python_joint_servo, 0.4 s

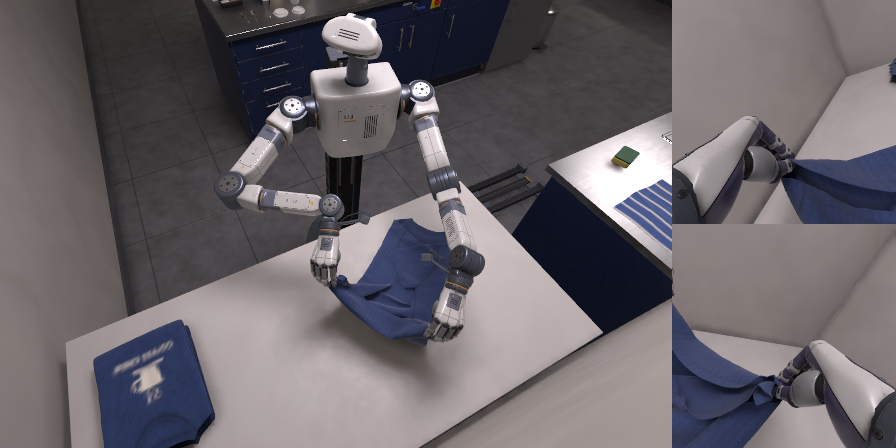R joints 72 46 -79 115 15 -87 95, 632 -204 213, 47 -4 -88, 80 -40 44, 0, tips 14 36 126, 20 51 126, 3 51 127, -13 46 122, -28 49 109. L joints 70 0 -27 34 57 -43 -24, 839 22 212, 30 -36 -88, -79 43 -44, 0, tips 16 -40 125, 22 -51 126, 4 -48 126, -12 -47 122, -28 -49 110. Torso joints 692. Base. Camera 1114 -293 1183, -57 12 -81, 21 98 0
right.servo_j([1.265, 0.802, -1.379, 2.004, 0.254, -1.519, 1.657])
right.gripper.move(0.000)
right.move_thumb(0.014, 0.036, 0.126)
right.move_index(0.020, 0.051, 0.126)
right.move_middle(0.003, 0.051, 0.127)
right.move_ring(-0.013, 0.046, 0.122)
right.move_little(-0.028, 0.049, 0.109)
left.servo_j([1.226, 0.008, -0.465, 0.589, 0.986, -0.752, -0.421])
left.gripper.move(0.000)
left.move_thumb(0.016, -0.040, 0.125)
left.move_index(0.022, -0.051, 0.126)
left.move_middle(0.004, -0.048, 0.126)
left.move_ring(-0.012, -0.047, 0.122)
left.move_little(-0.028, -0.049, 0.110)
torso.move(0.692)
base.move(0.000, 0.000, 0.000)

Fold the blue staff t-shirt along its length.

right.servo_j([1.261, 0.772, -1.379, 2.006, 0.245, -1.550, 1.665])
right.move_thumb(0.017, 0.059, 0.118)
right.move_index(0.020, 0.041, 0.122)
right.move_middle(0.004, 0.044, 0.123)
left.servo_j([1.204, 0.036, -0.462, 0.637, 0.987, -0.774, -0.412])
left.move_thumb(0.016, -0.057, 0.119)
left.move_index(0.020, -0.040, 0.122)
left.move_middle(0.004, -0.044, 0.124)
left.move_little(-0.028, -0.050, 0.109)
base.move(0.002, -0.011, 0.000)
